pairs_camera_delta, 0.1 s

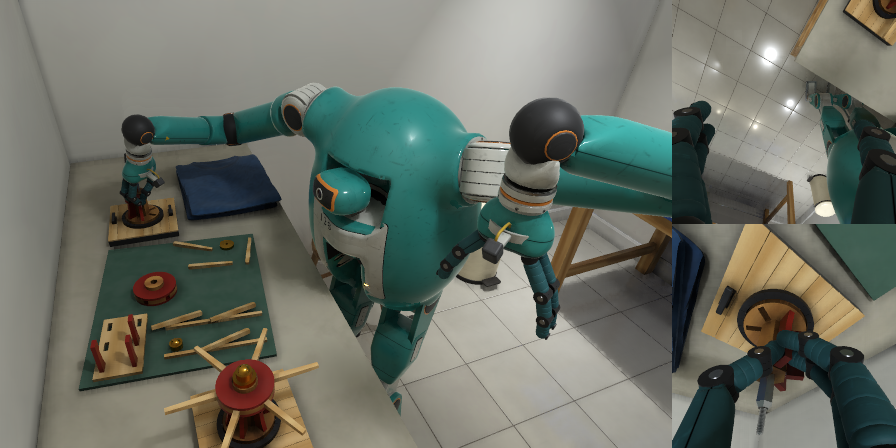R -530 -69 1262, -28 65 71, -52 52 -68, 0, tips 0 -8 145, 12 2 144, -12 10 147. L 212 96 627, -4 82 57, -75 -40 53, 126, tips 0 75 145, 12 -74 147, -12 -74 147. Base. Camera 792, 4 -82 -57

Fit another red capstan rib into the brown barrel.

R: position x=+0 y=+0 z=+0 grip=+2 thumb thumb_x=+0 thumb_y=-3 thumb_z=+0 index index_x=+0 index_y=+4 index_z=+0 middle middle_x=+0 middle_y=+3 middle_z=+0 | L: position x=+0 y=+0 z=+0 | base forward=+0 left=+0 turn_left=+0.0
